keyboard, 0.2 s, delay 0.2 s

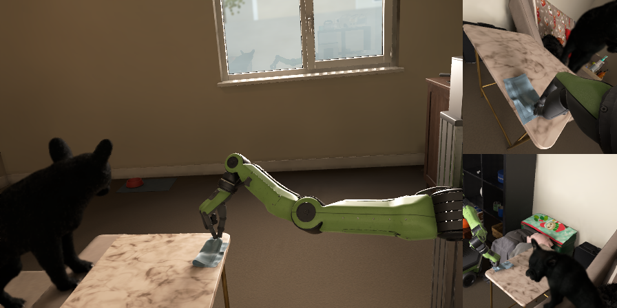R -105 584 1087, 3 99 -14, -93 -2 -36, 0, tips 15 39 125, 16 53 126, 6 45 63, -10 43 56. Camera 1221, -3 29 96, 99 10 0

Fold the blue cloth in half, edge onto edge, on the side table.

> d1 f4
